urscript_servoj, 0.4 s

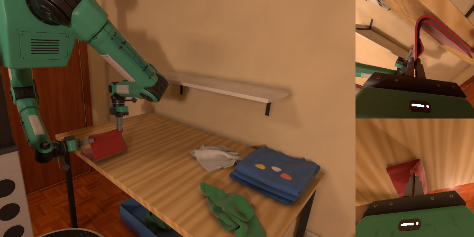R joints 48 8 -91 85 51 -86 80, 425 52 126, -6 -10 -99, 1 -100 10, 4. L joints 2 19 -97 83 -85 -95 -40, 258 45 102, 100 1 -4, -2 92 -38, 5. Torso joints 878. Base. Camera -230 -973 584, 70 64 -32, 69 -72 4
servoj([0.8299, 0.1338, -1.5898, 1.4762, 0.8871, -1.5088, 1.4008]) # right
rq_move(245) # right
servoj([0.0428, 0.3374, -1.6893, 1.4474, -1.4784, -1.6574, -0.7064]) # left
rq_move(244) # left
set_torso([0.878])
set_base([0.000, 0.000, 0.0000])

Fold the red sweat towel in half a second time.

servoj([0.8126, 0.0407, -1.6062, 1.3601, 0.8651, -1.4992, 1.3904]) # right
rq_move(251) # right
servoj([0.0359, 0.3669, -1.6860, 1.4147, -1.4779, -1.6561, -0.3334]) # left
rq_move(250) # left
